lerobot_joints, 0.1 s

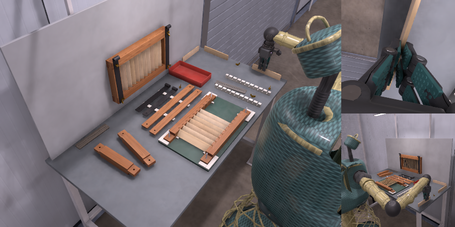R joints 144 100 42 109 -96 -98 12, 527 -681 39, 1 0 -100, 0 100 0, 5. Torso joints 595. Base. Camera -73 884 1127, 48 -54 -69, -75 -66 0
{"j1.pos": 144.3, "j2.pos": 100.1, "j3.pos": 41.9, "j4.pos": 109.1, "j5.pos": -96.5, "j6.pos": -97.9, "j7.pos": 12.3, "grip.pos": 5, "t1.pos": 595.5, "forward.pos": 0.0, "left.pos": 0.0, "turn_left.pos": 0.0}

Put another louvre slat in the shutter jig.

{"j1.pos": 146.3, "j2.pos": 99.3, "j3.pos": 43.6, "j4.pos": 109.1, "j5.pos": -94.9, "j6.pos": -101.3, "j7.pos": 12.8, "grip.pos": 0, "t1.pos": 596.0, "forward.pos": -0.1, "left.pos": 0.0, "turn_left.pos": 0.0}
